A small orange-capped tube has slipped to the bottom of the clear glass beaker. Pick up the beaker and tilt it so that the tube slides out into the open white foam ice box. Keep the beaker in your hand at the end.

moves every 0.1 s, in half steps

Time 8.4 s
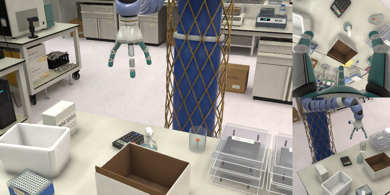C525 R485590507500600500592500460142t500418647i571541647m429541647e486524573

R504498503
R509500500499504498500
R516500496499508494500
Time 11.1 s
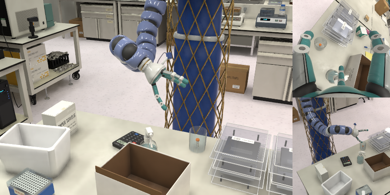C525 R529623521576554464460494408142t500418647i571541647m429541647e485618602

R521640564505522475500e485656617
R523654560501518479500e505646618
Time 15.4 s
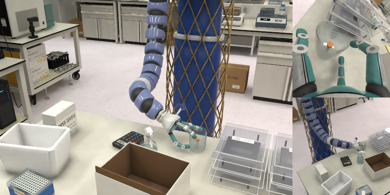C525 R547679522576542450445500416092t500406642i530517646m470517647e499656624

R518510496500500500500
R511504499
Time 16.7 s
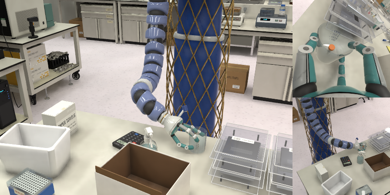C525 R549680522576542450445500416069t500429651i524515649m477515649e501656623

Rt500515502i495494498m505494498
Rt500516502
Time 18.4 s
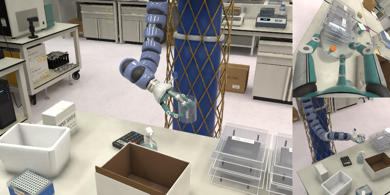C525 R536640522575542450445500417066t500434651i523518649m477518649e489640616

R480472501
hold
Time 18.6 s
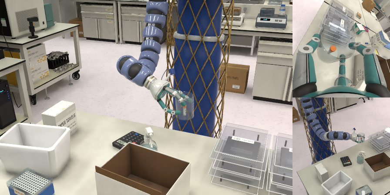C525 R533637522576542450445500416066t500434651i523518649m477518649e487638616

hold
hold
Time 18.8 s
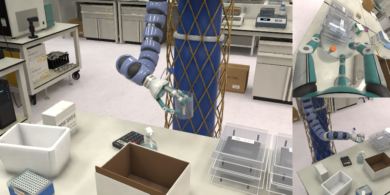C525 R533637522576542450445500416066t500434651i523518649m477518649e487638615

R503498501
hold
R498494501
R487486502500502500500
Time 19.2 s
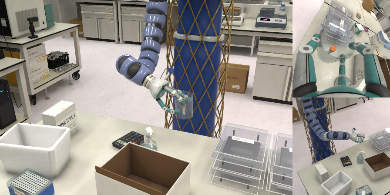C525 R533637522576542450445500416066t500434651i523518649m477518649e487638615

R462472501500506500500
R435458499500508500500
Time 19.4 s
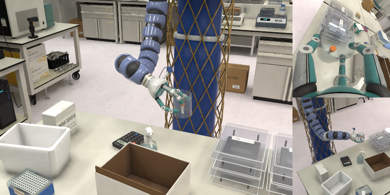C525 R530635522575542449444500417066t500434651i523518649m477518649e485637615

R403448495500512500500
R375444491500514500500
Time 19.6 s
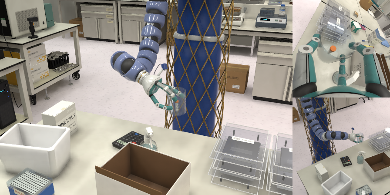C525 R523631522574542447442500419066t500434651i523518649m477518649e481635615

R356448485500516500500
R347458480500518500500
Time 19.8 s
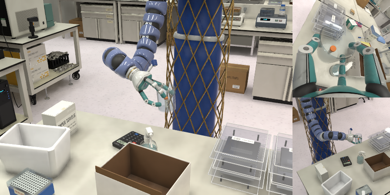C525 R511627520571542444438500421066t500434651i523518649m477518649e473631615

R343474478500518500500
R344486475502520499500
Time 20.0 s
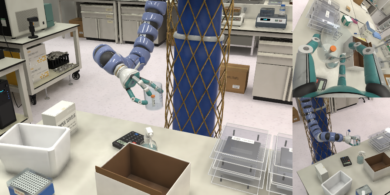C525 R498624518568542441434500425066t500434651i523518649m477518649e465628615

R341494472504522498500
R341500468506526495500
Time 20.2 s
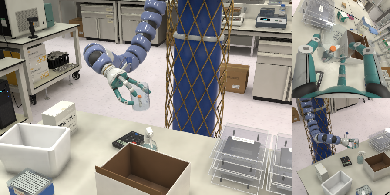C525 R484623516565542437430501428066t500434651i523518649m477518649e457624615

R341512468511528490500
R343516467514532484500
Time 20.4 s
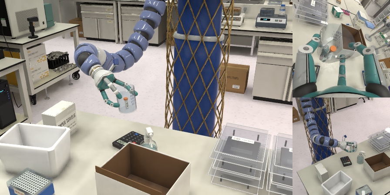C525 R470624512562542434425505434066t500434651i523518649m477518649e450622616

R345524468519536479500
R348530469522540473500
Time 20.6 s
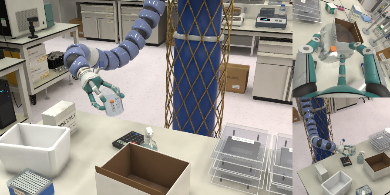C525 R457627509558542430420513441066t500434651i523518649m477518649e443619615

R351532470526544467500
R356536471529546459500
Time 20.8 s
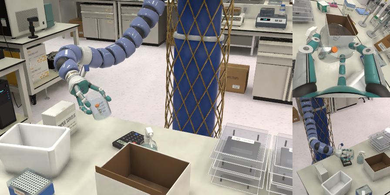C525 R444629506554542427416525452066t500434651i523518649m477518649e437615615

R365538476530550453500
R373534479530552449500
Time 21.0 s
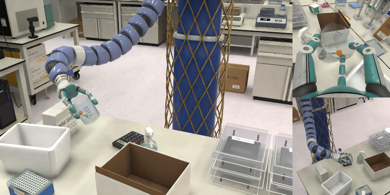C525 R431632504550541424415540466066t500434651i523518649m477518649e431612614

R387536485533552445500e461458488
R399532486533552441500
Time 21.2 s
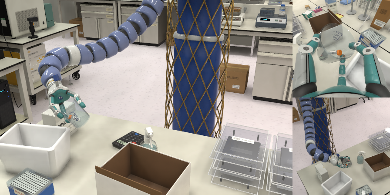C525 R421636502545540421419556482066t500434651i523518649m477518649e427608614

R418528487532552439500
R429524493531550437500
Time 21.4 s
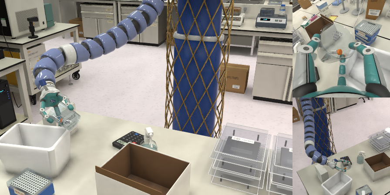C525 R415638501542540419426567495066t500434651i523518649m477518649e424604612

R442518496529548436500
R457518499530546434500
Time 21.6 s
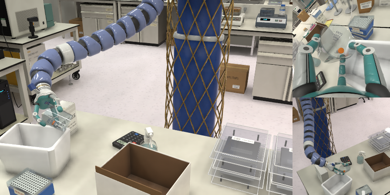C525 R407641500537540416445582514066t500435651i523518649m477518649e422600611

R470512499528544435500
R481508503526540436500e500460487
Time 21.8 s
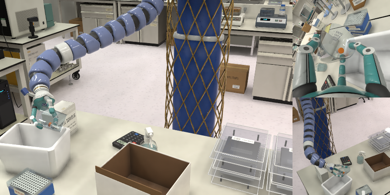C525 R403642500534539415464589527066t500435651i523518649m477518649e422597610

R496510504525536438500e500456482
R504502507522530442500
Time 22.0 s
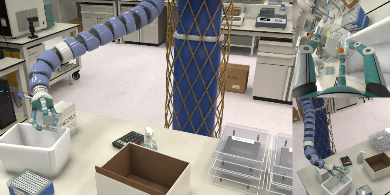C525 R402643500532539414485592536066t500435651i523518649m477518649e422594609

R514498506522526446500
R515498508520522450500
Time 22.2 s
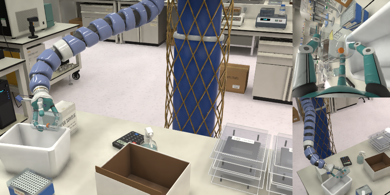C525 R403644500532539414504591542066t500435651i523518649m477518649e421588608

R514494506520522454500
R513498507518520455500
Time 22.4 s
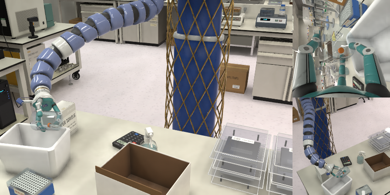C525 R403643501532539413519587546066t500435651i523518649m477518649e420584607

R514496506518520455500
R514492506518520455500
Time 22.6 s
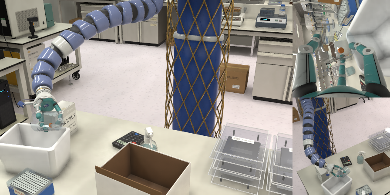C525 R405644501532539414533581549066t500435651i523518649m477518649e419581607

R514492506518520455500
R516496505518518455500
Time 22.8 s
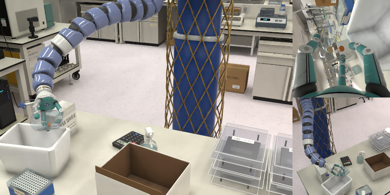C525 R405643501532539414547573550066t500435651i523518649m477518649e419578606

R511496504515516463500
R506494504511512472500
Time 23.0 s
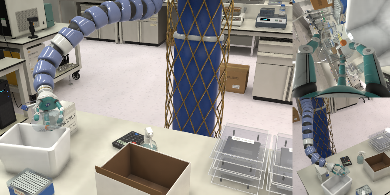C525 R406643502532540414558564551066t500435651i523518649m477518649e418577606

R506494504507508483500
hold
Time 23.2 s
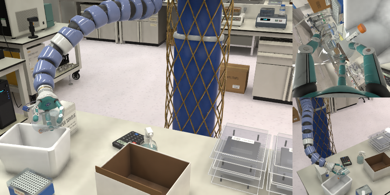C525 R407643502532540414563559551066t500435651i523518649m477518649e418577606

hold
hold
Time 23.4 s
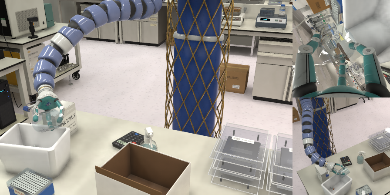C525 R407643502532540414564558551066t500435651i523518649m477518649e418576606

hold
hold
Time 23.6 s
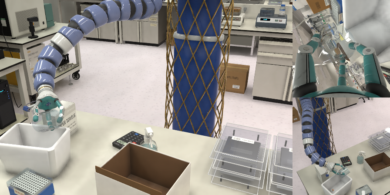C525 R407643502532540414564558551066t500435651i523518649m477518649e418576606

hold
hold
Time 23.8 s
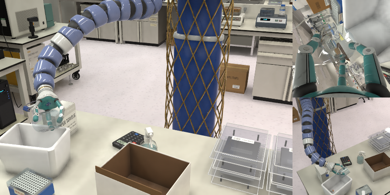C525 R407643502532540414564558551066t500435651i523518649m477518649e418576606

hold
hold
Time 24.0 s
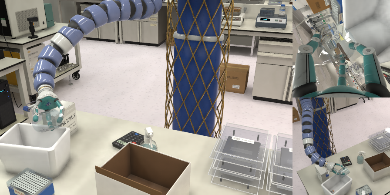C525 R407643502532540414564558551066t500435651i523518649m477518649e418576606

hold
hold
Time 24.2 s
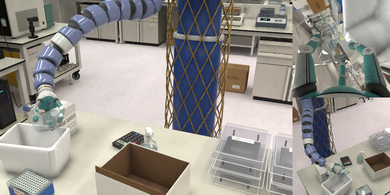C525 R407643502532540414564558551066t500435651i523518649m477518649e418576606

hold
R503494501496498506500
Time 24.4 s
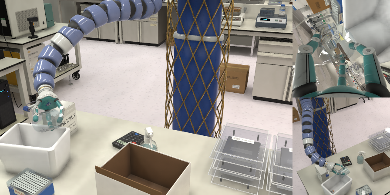C525 R407643502532540414564558551066t500435651i523518649m477518649e418576606

R500492500493494517500
R496488500488484535500
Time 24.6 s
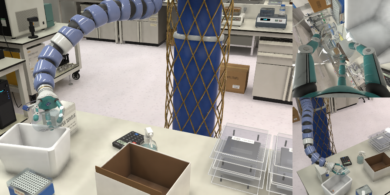C525 R407643502532540414561561551066t500435651i523518649m477518649e418576606

R491486500482476554500
R486482498478466572500
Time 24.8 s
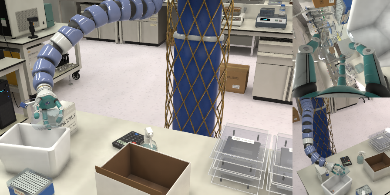C525 R406642501532541414544573551066t500435651i523518649m477518649e418576606

R483476497473460585500
R483472493470456593500
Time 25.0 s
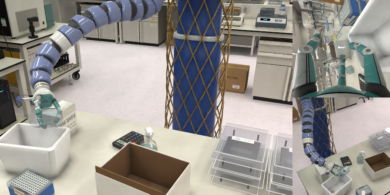C525 R403639501532542415518585549066t500435651i523518649m477518649e418576606

R487470491469454594500
R487470493469454594500e507528496
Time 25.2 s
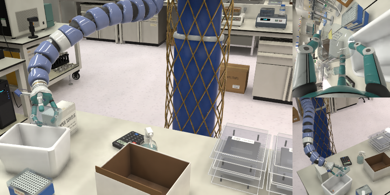C525 R402637500532543415487590541066t500435651i523518649m477518649e419576606

R487468493470454591500e505526502
R489468492470454591500e496516500
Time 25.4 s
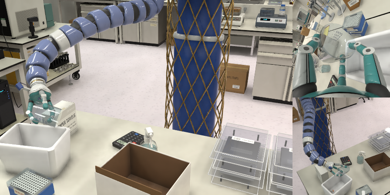C525 R401635499531544416458586530066t500435651i523518649m477518649e420578606

R490464489470454591500e488504499
R496466491470452589500e487502504
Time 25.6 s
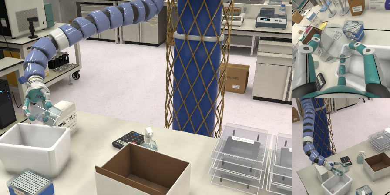C525 R400633498531545417434573515066t500435651i523518649m477518649e419578605

R500466491471454586500e488500499
R501468493471452586500e491502504
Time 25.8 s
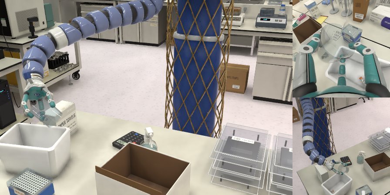C525 R399630497531546417417555499066t500435651i523518649m477518649e418577605

R505468493473452585500e499510503
R507474496475456580500e500528504
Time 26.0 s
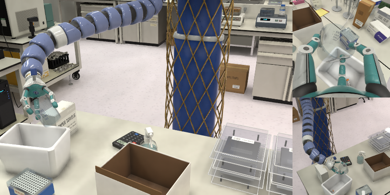C525 R399628496531548418407532483066t500435651i523518649m477518649e418577605

R512476496478460572500e504530503
R512484501480468555500e503522505
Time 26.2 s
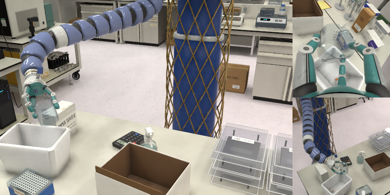C525 R399626496530549418405511471066t500435651i523518649m477518649e419580606

R512488501486476538500e497506504
R510492502493486521500e496496502
